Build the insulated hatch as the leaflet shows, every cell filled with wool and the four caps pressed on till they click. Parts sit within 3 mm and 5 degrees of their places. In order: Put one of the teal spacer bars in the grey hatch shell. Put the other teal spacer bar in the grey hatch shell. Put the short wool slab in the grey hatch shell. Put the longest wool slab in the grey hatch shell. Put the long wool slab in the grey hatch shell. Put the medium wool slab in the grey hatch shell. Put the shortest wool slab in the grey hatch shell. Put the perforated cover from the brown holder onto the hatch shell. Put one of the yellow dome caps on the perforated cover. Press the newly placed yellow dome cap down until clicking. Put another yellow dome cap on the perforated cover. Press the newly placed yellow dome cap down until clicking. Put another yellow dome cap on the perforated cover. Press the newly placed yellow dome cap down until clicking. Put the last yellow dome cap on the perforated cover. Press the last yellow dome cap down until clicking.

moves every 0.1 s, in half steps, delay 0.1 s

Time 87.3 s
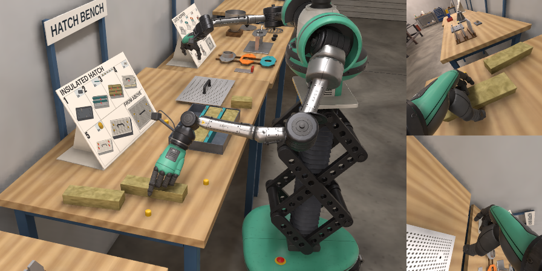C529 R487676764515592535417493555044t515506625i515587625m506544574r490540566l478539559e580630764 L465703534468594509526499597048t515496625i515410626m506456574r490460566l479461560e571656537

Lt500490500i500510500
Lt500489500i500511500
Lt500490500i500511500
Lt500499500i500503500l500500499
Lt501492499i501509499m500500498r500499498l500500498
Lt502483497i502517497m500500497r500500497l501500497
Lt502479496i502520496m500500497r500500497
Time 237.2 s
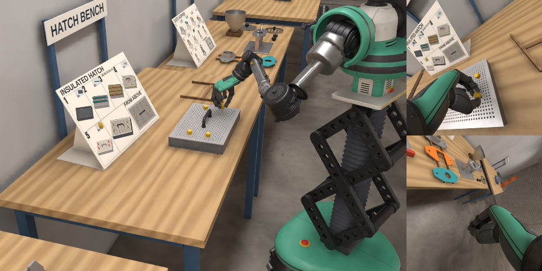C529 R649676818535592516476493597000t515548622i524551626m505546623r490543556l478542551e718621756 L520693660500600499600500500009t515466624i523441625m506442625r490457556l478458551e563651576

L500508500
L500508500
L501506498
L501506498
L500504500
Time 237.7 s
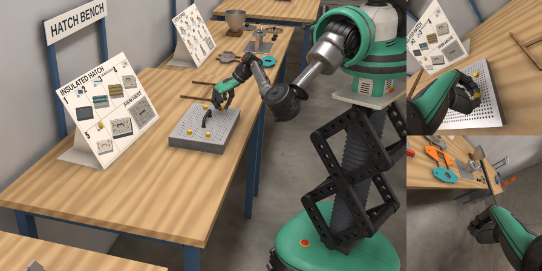C529 R649676818535592516476493597000t515548622i524551626m505546623r490543556l478542551e718621756 L520695660500600499600500500009t515467624i523442625m506442625r490457556l478458551e563651576

hold
hold
hold
L500502500t501492498m500503499
Lt500497499i500502499m500501499
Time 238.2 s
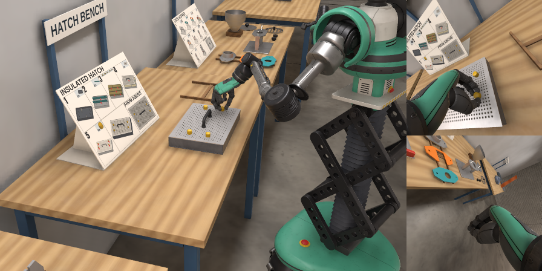C529 R649676818535592516476493597000t515548622i524551626m505546623r490543556l478542551e718621756 L520695660500600499600500500010t515467624i523442625m506442625r490457556l478458551e563651576

Lt500501500i500499500m500499500
L500496500t500501500m500499500
L500490500t500501500i500498500m500498500
L500484500t500502500i500497500m500497500
L500480500t500504500i500496500m500496500e492488498
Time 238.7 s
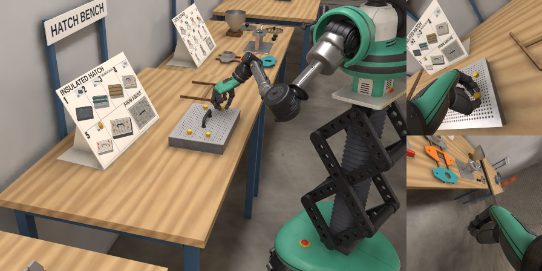C529 R649676818535592516476493597000t515548622i524551626m505546623r490543556l478542551e718621756 L520694660500600499600500500015t515469624i524439625m506439625r490457556l478458551e563651576

L500482500t500503500i500495500m500495500r500501501l500501501
L500488500t500501500i500497500r500500503l501502504
Lr500502506l500501503
Lr500501503l501502505
Lt500501501r500503504
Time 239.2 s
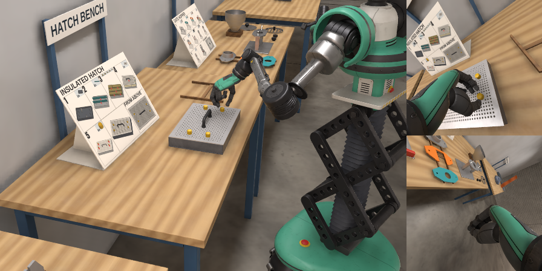C529 R649676818535592516476493597000t515548622i524551626m505546623r490543556l478542551e718621756 L520691660500600499600500500022t515471624i524435625m506435625r490459561l478460555e562649576

Lr500502503l500500503
L501502498t500496500i500505500m500505500r500500504l500500503
L501504498t501494500
L500506500i500505500m500505500
L500508500t500496500i500505500m500505500
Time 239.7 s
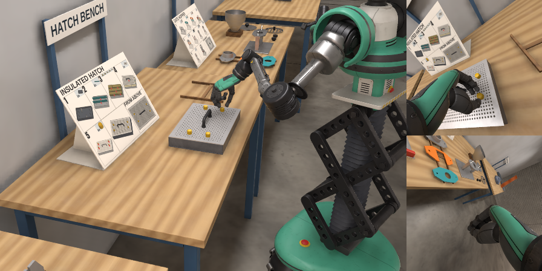C529 R649676818535592516476493597000t515548622i524551626m505546623r490543556l478542551e718621756 L520692660500600499600500500013t515467624i524439625m506440625r490460566l479461560e562649576

L500508500t500498499i500502499m500501499
L500508500t501488496i499506498m500505498r500500499l500500498
L500508500t500499500i500501500m500501500r500500501l501500500
L500508500t501492498i499504499m500504499r500500499l500500499
L501510498t501485494i498508497m499508496r500500497l500500498
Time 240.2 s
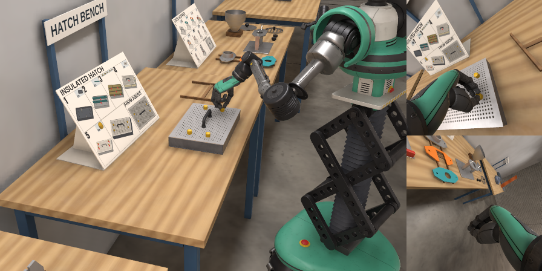C529 R649676818535592516476493597000t515548622i524551626m505546623r490543556l478542551e718621756 L520694660500600499600500500001t516460623i523445624m506443624r490460566l479461559e562650576

L503512499t502482492i498509496m499509495l501500497
L503512499t502486494i499507497m500508496r500500497
L500512500t502488495i499506498m500507497r500500497l501499498
Lt501490496i499505498m500506498l500500498
Lt501491497m500505498r500500497l500500498
Lt501492497i499504499l500500498
Lt501493497i499503499m500504498r499499497l500499498
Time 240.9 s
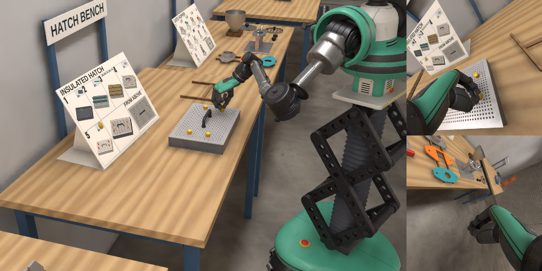C529 R650676818535592516476493597000t515548622i524551626m505546623r490543556l478542551e718621756 L520694660500600499600500500000t516460622i523446624m506444624r491460559l479460553e563650576

Lt501493498l500499498
Li500503499
Lt501492497r500499499l500499499
L502514501
hold
Li499503499r500499499
Lt501491497
Li499504499r500499499
Lm500505498
Li499504498
hold
L502512501t501492498i499502499m500504499r500500501
L502508501t500499500i500498500m500499500r500501504l500500502
L502506501t500507501i500493501m500494501r500502508l501502506
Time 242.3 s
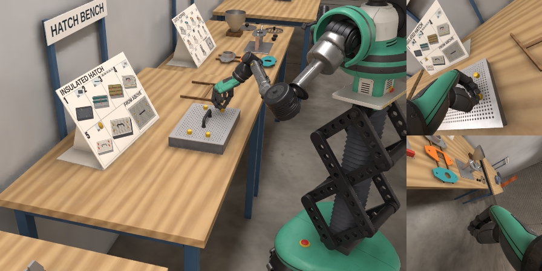C529 R650676818535592516476493597000t515548622i524551626m505546623r490543556l478542551e718621756 L520694660500600499600500500000t515459623i523445624m506444624r490458557l478458552e562650576

Lt500510502i501492501m501493501r500501505l501502507
Lt500511502i501492501
L501508498t500511502r500500502l500501502
L501508498i500499500l500500501
L500504500t500501500r500500502l500500501
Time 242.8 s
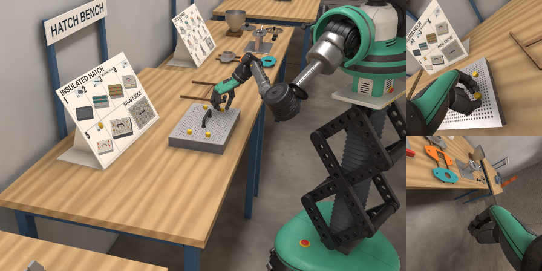C529 R649676818535592516476493597000t515548622i524551626m505546623r490543556l478542551e718621756 L520696660500600499600500500021t515472625i524436625m507437625r490459564l479461559e563650576

Lt500498500r500500502
Lt500497500
Lr500501501
Lt500497500i500502500m500502500
Lt500495500i500504500m500505500
Lt500495500
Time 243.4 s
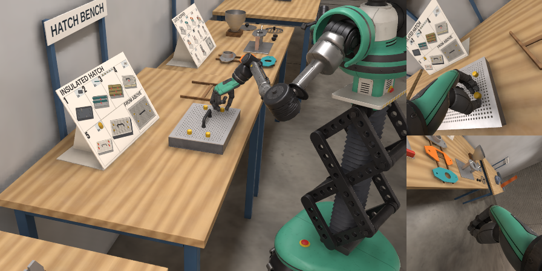C529 R649676818535592516476493597000t515548622i524551626m505546623r490543556l478542551e718621756 L520696660500600499600500500016t515469625i524438625m507438625r490460566l479461559e563651576

Lt500497500i500504500m500505500
Lt500497499i499500500m500501500
L500498500t500493497i499502499m499502498r500500498l500500499
L500494500r500500497l501500497
L500490500t501493498i500503499m500503498r500500497
L500486500m500503499r500500497l501500497
